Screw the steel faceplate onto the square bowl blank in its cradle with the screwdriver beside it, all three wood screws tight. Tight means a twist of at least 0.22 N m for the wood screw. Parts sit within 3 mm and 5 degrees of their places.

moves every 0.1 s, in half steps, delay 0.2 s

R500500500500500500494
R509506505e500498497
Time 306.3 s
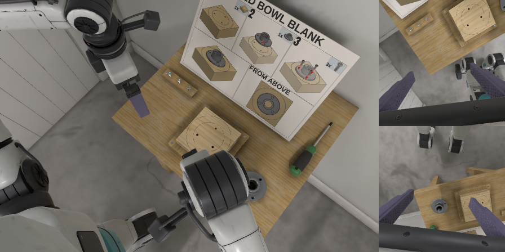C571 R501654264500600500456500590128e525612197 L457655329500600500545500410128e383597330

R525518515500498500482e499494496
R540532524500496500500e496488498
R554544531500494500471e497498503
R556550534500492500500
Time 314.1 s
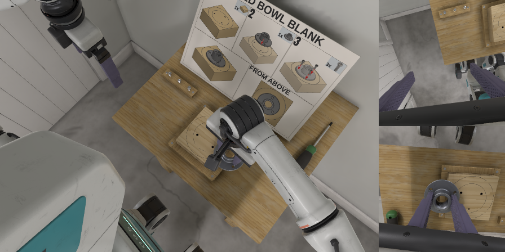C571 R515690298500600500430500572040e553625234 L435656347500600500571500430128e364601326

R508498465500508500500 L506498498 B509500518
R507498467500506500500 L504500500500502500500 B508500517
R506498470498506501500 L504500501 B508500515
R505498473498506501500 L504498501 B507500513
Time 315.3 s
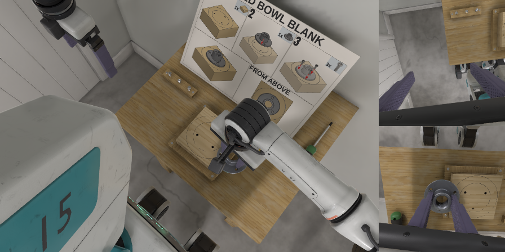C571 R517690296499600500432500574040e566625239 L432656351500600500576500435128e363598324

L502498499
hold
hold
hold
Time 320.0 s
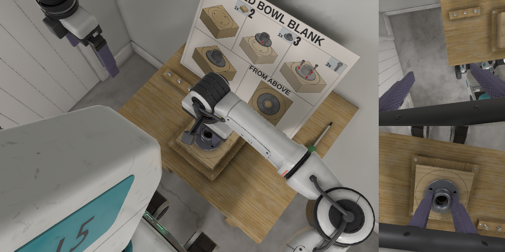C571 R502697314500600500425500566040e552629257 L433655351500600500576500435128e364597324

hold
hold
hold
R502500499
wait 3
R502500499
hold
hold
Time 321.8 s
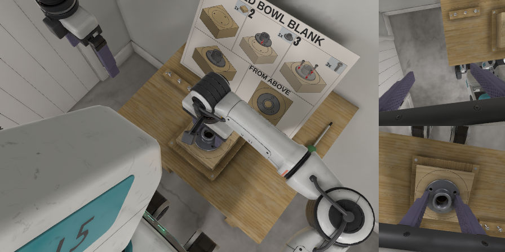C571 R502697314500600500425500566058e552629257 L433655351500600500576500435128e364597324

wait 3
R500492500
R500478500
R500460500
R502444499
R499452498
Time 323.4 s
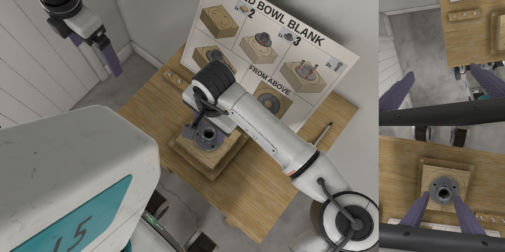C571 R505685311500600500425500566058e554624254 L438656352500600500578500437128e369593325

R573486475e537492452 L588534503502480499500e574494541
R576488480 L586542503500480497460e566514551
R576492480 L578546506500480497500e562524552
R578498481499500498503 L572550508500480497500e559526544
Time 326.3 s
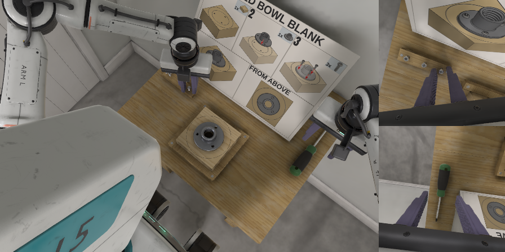C571 R571688302500600500425500566064e572630228 L488707354500600500598500481022e419610350

hold
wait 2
L498484501
L497468500
L495452496
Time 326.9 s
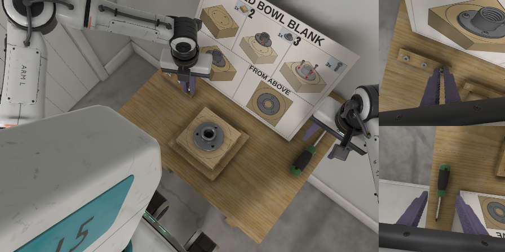C571 R571688303500600500425500566064e572630228 L488706354500600500598500481010e418610350

L492444496
L484444494500496500500e473482493
L475450493500494500500e467486494
L464456498500494500500
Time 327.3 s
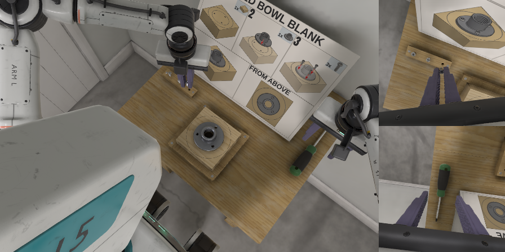C571 R571688302500600500425500566064e572630228 L486694353500600500598500482010e414605348

L454458501500494500500
L441462500500494503500
L434466501500494503500
L442476502
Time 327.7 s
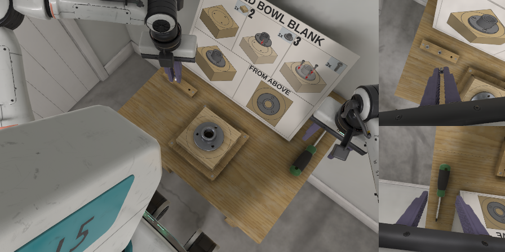C571 R571688303500600500425500566064e572630228 L476685353501600500599500487010e402603346

L458486500498496501500
L477494499
hold
hold
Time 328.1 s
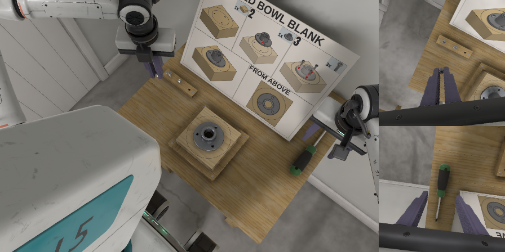C571 R571688303500600500425500566064e572630228 L466681353500600500599500490010e392603345

hold
hold
L497498502
L489496508500498500500
L480492514500494500500
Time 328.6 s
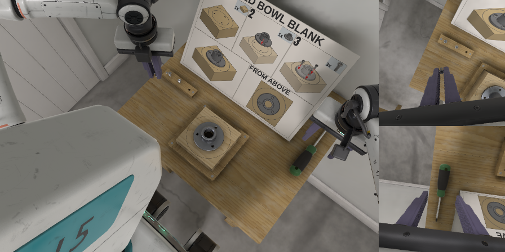C571 R571688302500600500425500566064e572630228 L466681353500600500599500490010e392603345

L474488519500494500500e476498490
L466484522500492500500e471494487
L459484522501490502500e465496486
L453482524501490502500e464498484
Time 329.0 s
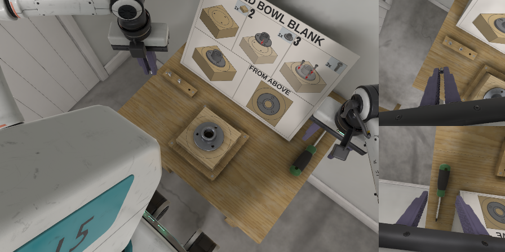C571 R571688302500600500425500566064e572630228 L461679357500600500600500494010e387603343

L449482524501488502500e460500482
L443482524501486502500e456502480
L438482520501486502500e454502477
L437484518500486500500e453504475
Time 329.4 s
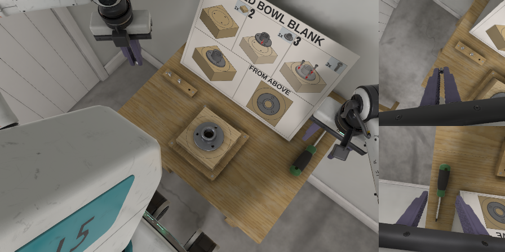C571 R571688303500600500425500566064e572630228 L450675362500600500600500503010e377603339

L434488515498486501500e454508474
L434492511500486503500e457512474
L437494505501486502500e457514474
L440498501501488502500e458518476
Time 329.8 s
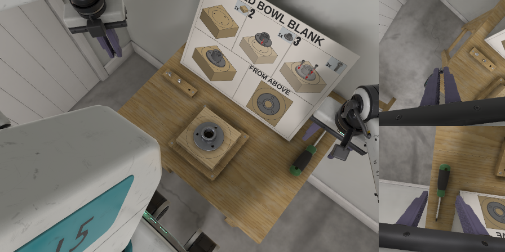C571 R571688302500600500425500566064e572630228 L436672366501600500599499513010e366606333

L443506496500490503500e460524479
L448512493500490503500e464528481
L456516490e466534483
L466520483500496503500e469546491
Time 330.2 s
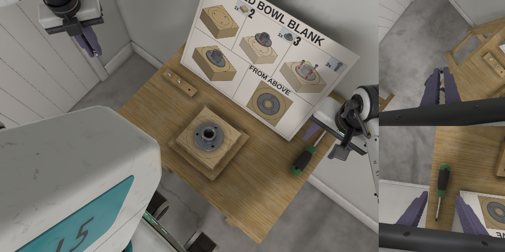C571 R571688303500600500425500566064e572630228 L423672366501600500597499522010e357612328

L476524480500500503500e476558500
L487524482498504501500e483572510
L497520482498504501500e493576517
L501516484501506502500e503562518
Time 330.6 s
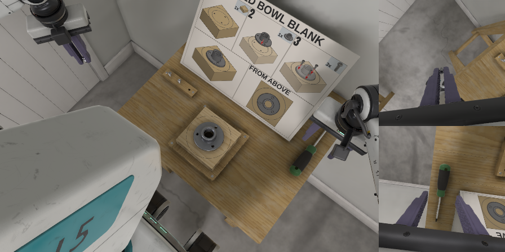C571 R571688302500600500425500566064e572630228 L417677362500600500597500524010e351626328

L505514487501508502500e505544514
L509512489498508501500e505532514
L512512486497510500500e507524513
L515510487500512500500e509520513
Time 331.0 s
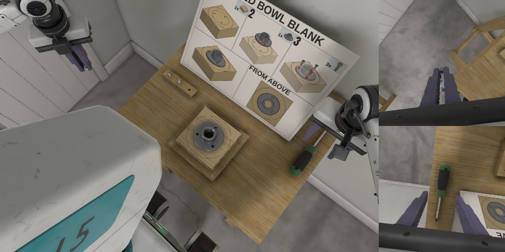C571 R571688302500600500425500566064e572630228 L417680359500600501598500519010e352636331

L518508487500512500500
L521506488500512500500e512518513
Re498498501 L520504490500514500500e512510513
Re498500501 L520502490500514500500e514506512
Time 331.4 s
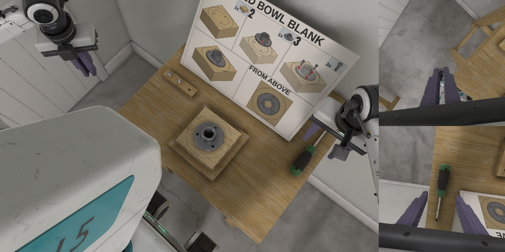C571 R571688302500600500425500566064e572629228 L421682356500600500599500510010e354640334

L520500490499512498500e512508513
Re498500501 L519498492499512498500e513504511
L514498492500512500500e511502512
Re498500501 L514496495500510500500e511498509
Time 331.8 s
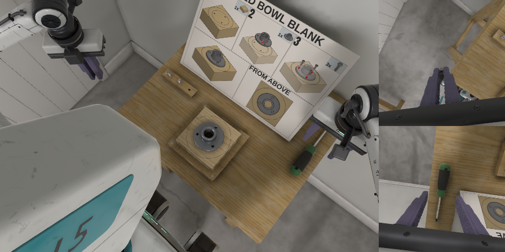C571 R571688302500600500425500566064e572629228 L425683354500600500600500500010e358642337

L512498496500508500500
L510496497500508500500
L505498497500506500500
L503498498500504500500
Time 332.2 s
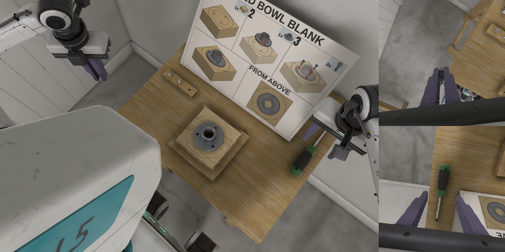C571 R571688302500600500425500566064e572629228 L428682353500600500600500492010e360642339

hold
hold
hold
L519500489500496500500
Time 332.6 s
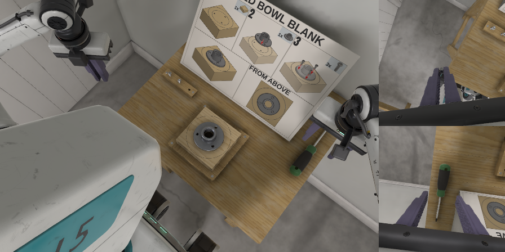C571 R571688303500600500425500566064e572629228 L429682353500600500599500490010e360642340

L541500475500494500500e534502527
L562500466500492500500e555504539
L577498460499488498500e574504545
L583500451499486498500e581496545
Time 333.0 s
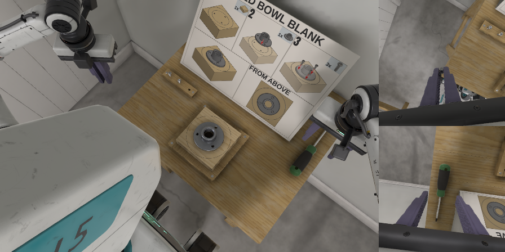C571 R571688303500600500425500566064e572629228 L435682349499600500600501493010e368643345

Re500504500 L582500446499486498500e580476536
Re500502500 L582502446499488498500e580466529
L582502449499488498500e581464523
L575504454499486498500e578466516
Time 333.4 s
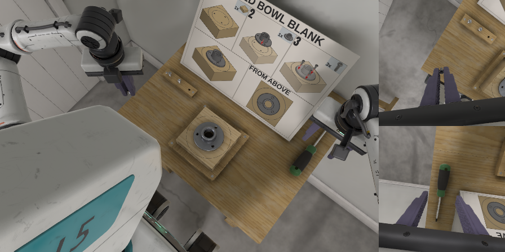C571 R571688303500600500425500566064e572630228 L453682338499600500600501503010e387639354

L570502457499486498500
L572500456500488497500
L575500454500488497500
L572498456499486498500
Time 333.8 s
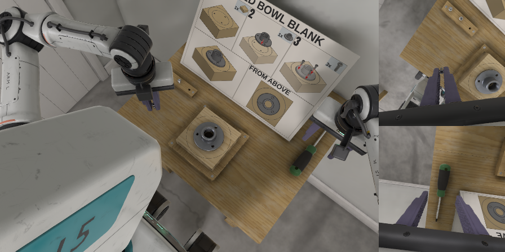C571 R571688302500600500425500566064e572630228 L470682328499600500599501513010e406633356

L569498458499486498500
L567502459499488498500
L565506461500488500500
L566506462502488499500
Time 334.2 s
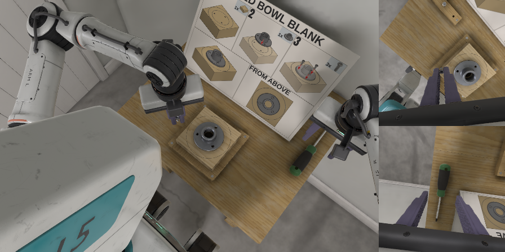C571 R571688303500600500425500566064e572630228 L485682318500600500597501523010e425631355

L564508462500488497500
L558524461499492498500e558500478
L552542466
L529546479
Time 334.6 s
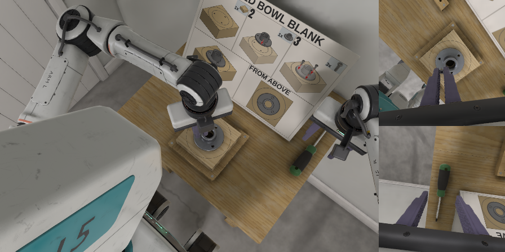C571 R571688302500600500425500566064e572630228 L499684309499600500595501532010e440630349

L508538494
L500520500
L498506501
hold
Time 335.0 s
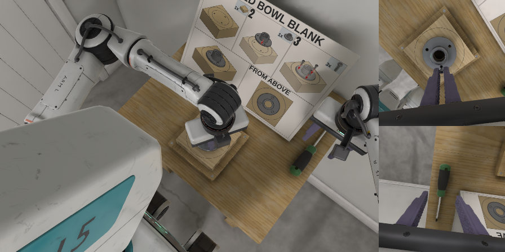C571 R571688303500600500425500566064e572630228 L505693305500600500595500533010e444634348

L500500500
hold
L500502500
L501506502
L501506502
L500506500
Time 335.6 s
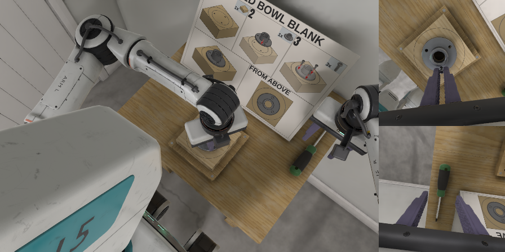C571 R571688302500600500425500566064e572630228 L505694305500600500595500532010e444634348

L500506500
L501506502
hold
hold
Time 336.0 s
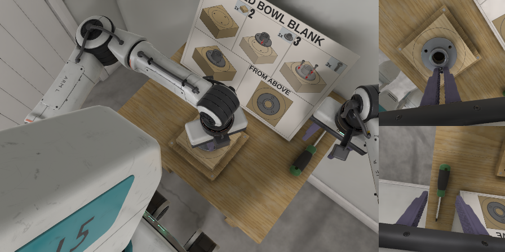C571 R571688302500600500425500566064e572630228 L505695305500600500595500532010e444635348

hold
L500502500
hold
L498506501
L498508501
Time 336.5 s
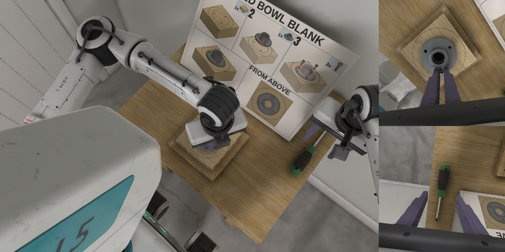C571 R571688302500600500425500566064e572630228 L505695305500600500595500532010e444635348

hold
hold
L501504502500498500514
L501504502502500499512
hold
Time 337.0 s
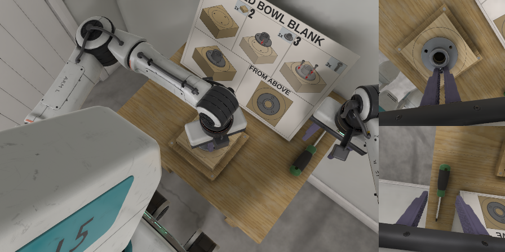C571 R571688302500600500425500566064e572630228 L505696305500600499594500533010e444635349

L501504502500500500500
hold
hold
hold
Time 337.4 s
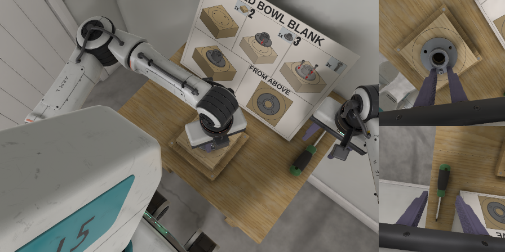C571 R571688303500600500425500566064e572630228 L505696306500600500595500533022e444636349

L500488500
L498474501
L500460500
L500456500
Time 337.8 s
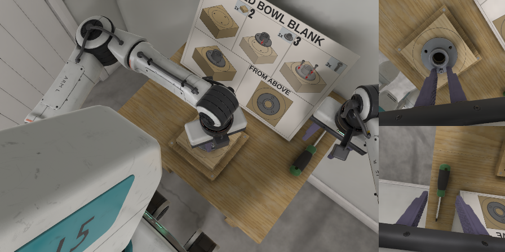C571 R571688303500600500425500566064e572630228 L505694306500600500595500532022e443634349

L499472498
L500490500
hold
hold
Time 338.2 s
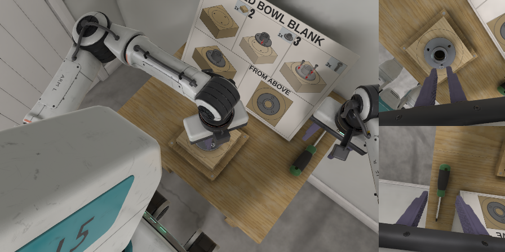C571 R571688302500600500425500566064e572630228 L505687306500600500595500533022e444631348

L494502516500508500500
L490502537500516500500
L480500554500524500500
L475498565500530500503
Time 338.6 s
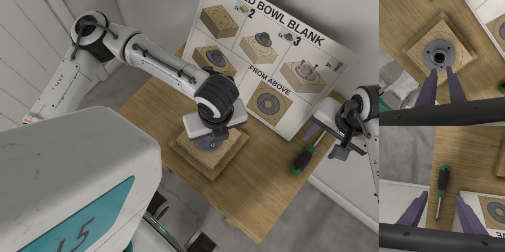C571 R571688302500600500425500566064e572630228 L504688308500600500596500528022e443632349

L475498567500532500500
L473498566501534502500
L472500564501534502500e455500513
L472502564500532500500
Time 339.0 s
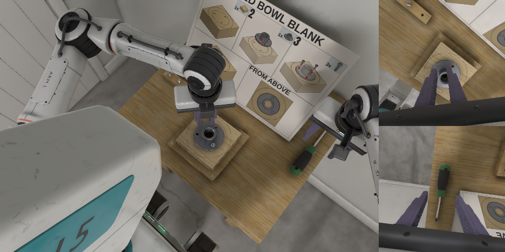C571 R571688303500600500425500566064e572630228 L498687324500600500600500502025e430634354

L473502566500532500500
L473500566501532502500
L475500565503532500500
L475504565502528499500
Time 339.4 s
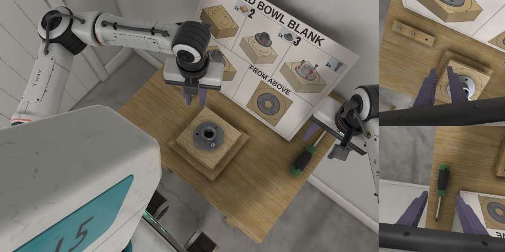C571 R571688303500600500425500566064e572630228 L492687339500600499597500478025e421635356

L474518563500518500500
L471532560
L470546558
L472552557
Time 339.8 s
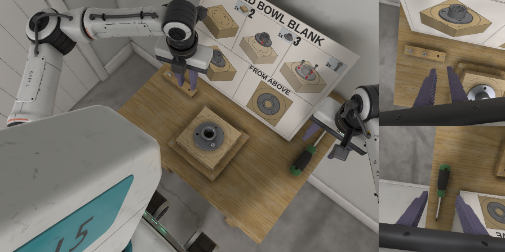C571 R571688302500600500425500566064e572630228 L486691353500600499593500464025e413638357

L477546544
L484534529
L490518514
hold
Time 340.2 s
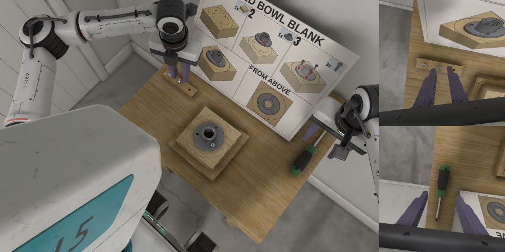C571 R571688303500600500425500566064e572630228 L481701362500600499593500464025e407643357

hold
hold
hold
L502510499e503496500
L500520497500500500497
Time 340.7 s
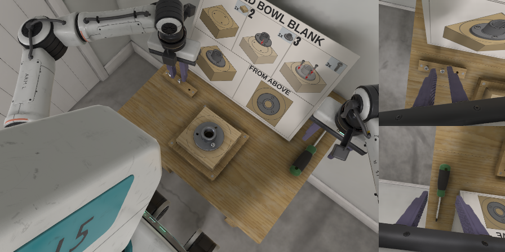C571 R571688302500600500425500566064e572630228 L481702363500600500593500464025e406643357

L500524497
L499522498
L499512498
hold
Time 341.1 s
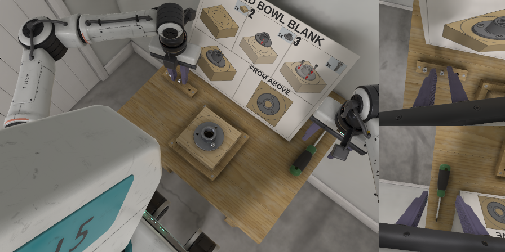C571 R571688303500600500425500566064e572630228 L481706362500600500593500464022e406644357

hold
L500500500500500500478
hold
hold
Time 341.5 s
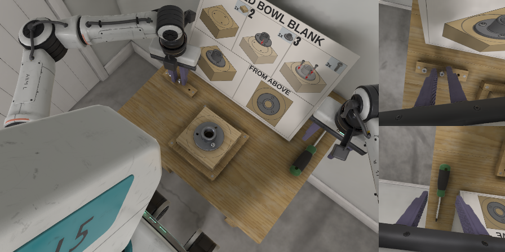C571 R571688302500600500425500566064e572630228 L481707362500600500593500464011e406644357

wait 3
L500482500
L500462497
L505444487
L511436475
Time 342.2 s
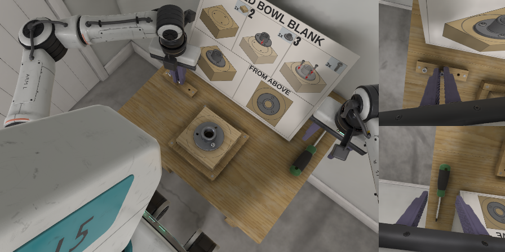C571 R571688303500600500425500566064e572630228 L481704362500600500593500464009e406643357

L519444464500504500500
L524460458500510500500
L530472449500516500500
L535476443500520500500e542482497
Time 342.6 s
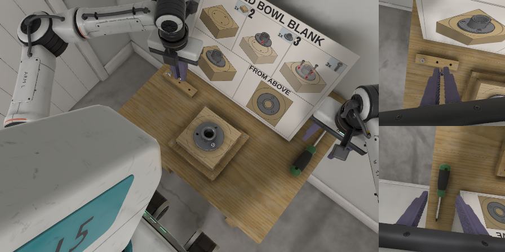C571 R571688302500600500425500566064e572630228 L484692356500600500593500462009e411638357

L539480438498520501500e548484495
L541484434498520501500e551486493
L540488429500520500500
L542490428499520498500
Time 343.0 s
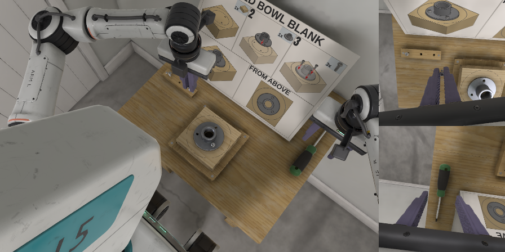C571 R571688302500600500425500566064e572630228 L492687343500600500586500449009e421635356

L542494431499518498500
L542500438500516500500
L542520448500510500500
L540538459
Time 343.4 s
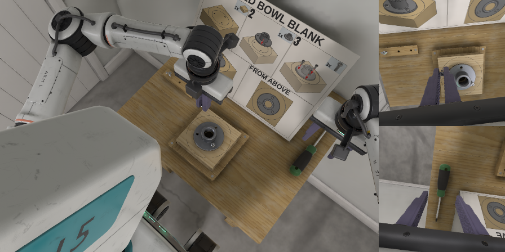C571 R571688303500600500425500566064e572630228 L501685327500600500578500437009e434633352

L525542477
L510536490499500498500
L500520497
L498506501
